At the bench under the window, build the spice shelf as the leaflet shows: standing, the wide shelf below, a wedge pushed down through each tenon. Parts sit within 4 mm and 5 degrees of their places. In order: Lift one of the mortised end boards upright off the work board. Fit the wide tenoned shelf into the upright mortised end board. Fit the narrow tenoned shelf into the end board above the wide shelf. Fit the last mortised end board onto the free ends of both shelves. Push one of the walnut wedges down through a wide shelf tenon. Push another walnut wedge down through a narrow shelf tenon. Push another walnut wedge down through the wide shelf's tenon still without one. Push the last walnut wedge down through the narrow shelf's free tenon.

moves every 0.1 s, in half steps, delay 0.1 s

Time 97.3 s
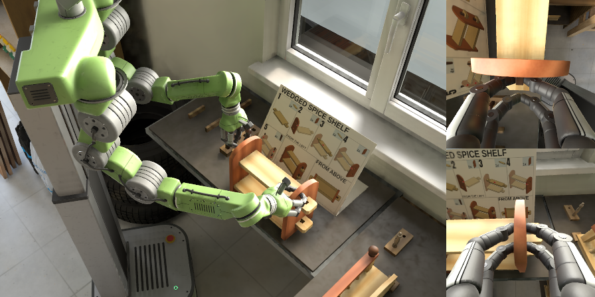C548 R546796463561556556567501426012t519486645i518513645m482514645r482486645e435764455 L502800524512599489426502433005t519509646i518487646m482496646r482505646e422756552

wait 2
R498496502t500515493i500477489m500477489r500524488 L498498502t500484492i500526487m500525485r500476486
R498492502t500504499i500494498m500494498r500506498 L496496502t500496499i500507498m500507498r500494498
Rt500499500i500501500m500501500r500499500 Lt500501500i500499500m500499500r500501500
R498488500t500499500i500501500m500501500r500499500 L496494504t500501500i500499500m500499500r500501500
R489468493t500499500i500501500m500501500r500499500 L486480516t500501499i500498499m500498499r500501499e489500505
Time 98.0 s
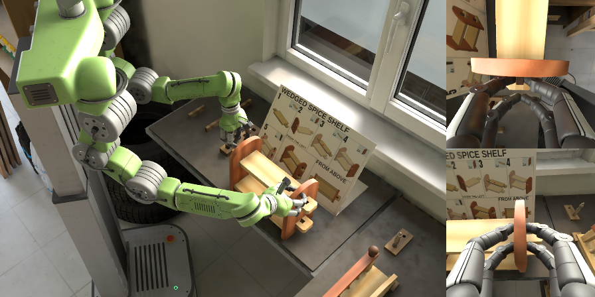C548 R546795463561556556567502426014t518485646i518515646m482515646r482485646e435764455 L502800524512599489426502433008t518510647i518486646m482495647r482507647e422756552

R479446487498500500500t500498500i500502500m500502500r500499500 L478464536498498500500t500502499i500498499m500498499r500501499e482498512
R470420498494496501500t500493500i500508500m500508500r500493500 L484456569490490499500t500507500i500493500m500491500r500509500
R466404518488488503500t500492500i500509500m500509500r500490500 L497460596484482500500t500513500i500487500m500483500r500515500
R467400542481482506500r500491500e507470505 L507466614480476500500t500517501i500483501m500479501r500519501e497498526
